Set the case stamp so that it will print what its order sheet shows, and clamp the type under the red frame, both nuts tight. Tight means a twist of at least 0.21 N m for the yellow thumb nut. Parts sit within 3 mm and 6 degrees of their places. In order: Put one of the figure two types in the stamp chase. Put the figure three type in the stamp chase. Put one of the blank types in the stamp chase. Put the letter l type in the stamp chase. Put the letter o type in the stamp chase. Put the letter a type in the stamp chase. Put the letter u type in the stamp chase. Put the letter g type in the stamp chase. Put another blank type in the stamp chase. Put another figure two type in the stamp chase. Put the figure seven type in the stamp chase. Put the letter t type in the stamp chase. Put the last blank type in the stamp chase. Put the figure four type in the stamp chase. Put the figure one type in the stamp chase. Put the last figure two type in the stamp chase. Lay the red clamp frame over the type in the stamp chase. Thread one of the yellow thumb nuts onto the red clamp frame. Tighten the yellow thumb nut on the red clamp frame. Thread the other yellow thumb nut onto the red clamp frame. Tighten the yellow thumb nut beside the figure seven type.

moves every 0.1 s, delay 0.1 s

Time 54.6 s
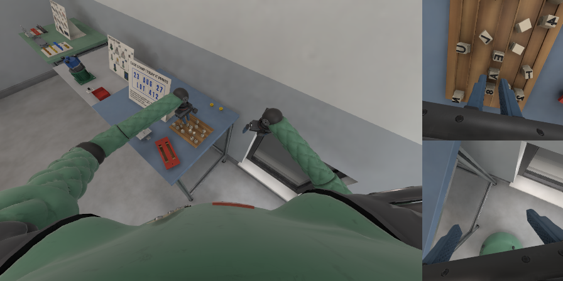C559 R562678368489596527599514493110e640658255 L457690400500600500436500423022e370634308

L498505499500499500500
L498511499
L498514499
L499512499
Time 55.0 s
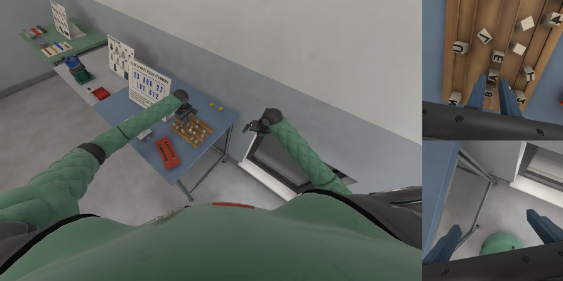C559 R562678368489596527599514493110e640658255 L457693400500600500437500423022e370635307

L499508499
L499505498500500500488
hold
hold
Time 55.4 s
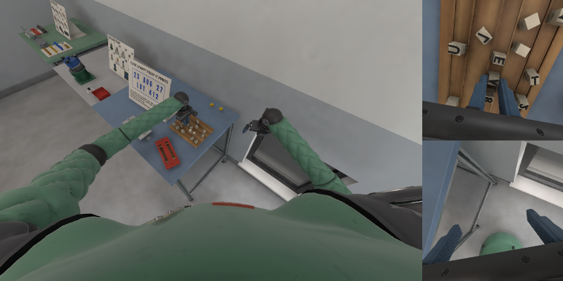C559 R562678368489596527599514493110e640658255 L456696400500600500437500423015e371637306

hold
L500498499
L500491499500500500494
L498482499
L493473499
